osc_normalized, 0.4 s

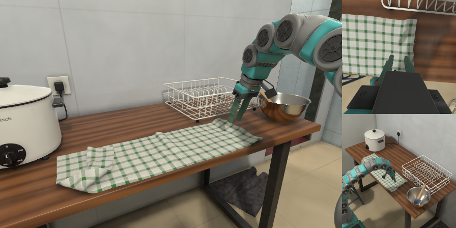R 566 -169 73, 31 2 -95, 0 -100 -2, 30. Camera 61 345 341, 84 -42 -34, -45 -89 -1

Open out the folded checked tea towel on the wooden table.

[0.292, -0.159, -0.046, 0.348, -0.100, -0.028, 0.36]
